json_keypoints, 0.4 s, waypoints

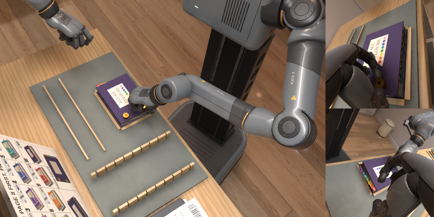R 379 -367 174, 0 0 -100, -31 95 0, 18, tips 17 22 108, 26 70 109, 6 44 75, -13 40 66. L 361 -88 44, 1 -2 -100, -28 96 -2, 7, tips 17 -27 107, 25 -57 108, 6 -45 64, -14 -43 57. Camera 903 357 1091, -47 -31 -83, -63 77 6
{"right": {"points": [379.0, -367.0, 294.2, 384.8, -384.6, 174.1, 373.0, -348.5, 174.3], "thumb": [17.1, 22.3, 107.8], "index": [26.1, 70.2, 108.8], "middle": [5.6, 43.6, 74.7], "ring": [-13.1, 39.8, 66.2]}, "left": {"points": [359.8, -86.1, 164.4, 357.1, -75.3, 44.1, 364.6, -101.4, 44.7], "thumb": [17.2, -27.3, 106.8], "index": [24.9, -57.4, 108.5], "middle": [5.6, -44.6, 63.8], "ring": [-13.5, -42.5, 56.6]}}

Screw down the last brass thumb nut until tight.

{"right": {"points": [378.7, -366.5, 294.6, 384.5, -384.0, 174.5, 372.7, -348.0, 174.6], "thumb": [17.1, 22.0, 107.7], "index": [26.2, 70.1, 108.8], "middle": [5.6, 43.7, 74.6], "ring": [-13.2, 39.9, 66.1]}, "left": {"points": [359.8, -87.2, 164.4, 359.8, -79.5, 44.2, 359.9, -99.5, 44.6], "thumb": [17.2, -30.0, 105.9], "index": [24.4, -52.3, 105.9], "middle": [5.6, -44.6, 63.7], "ring": [-13.5, -42.5, 56.5]}}
